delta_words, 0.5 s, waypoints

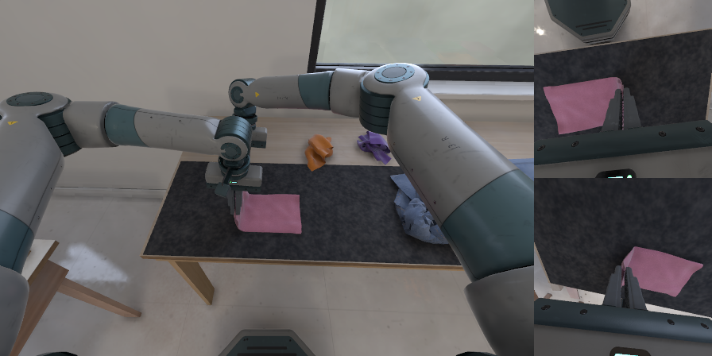R -79 535 463, -9 94 -32, 100 9 -2, 8. L -90 542 351, -9 100 0, -100 -9 3, 4. Base. Head 0 49. Camera 641, 0 76 66, 100 0 0

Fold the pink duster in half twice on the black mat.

R right 80 up 12 near 4 tipleft 6 close 2 L right 82 up 15 near 3 tipleft 6 open 2 B500500500
